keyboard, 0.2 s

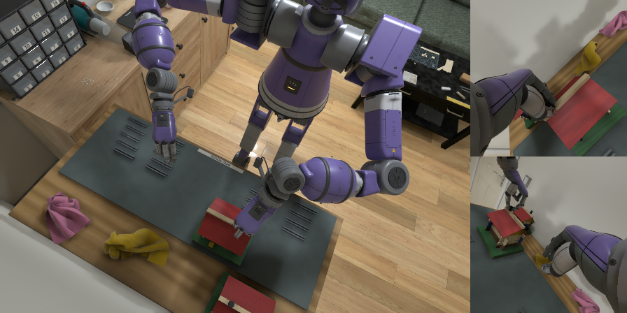R -116 762 394, 4 93 -37, 8 -38 -92, 15, tips 15 32 125, 23 61 126, 7 62 125, -10 40 66. L 106 782 190, -3 100 -5, 65 5 75, 9, tips 15 -32 124, 24 -53 125, 6 -59 126, -11 -43 55. Base. Camera 970, 9 88 46, 99 -11 0

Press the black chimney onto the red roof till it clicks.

R> x1 L> d1 r6 z5 thumb 0 2 0 index 0 -3 0 middle 0 -2 0
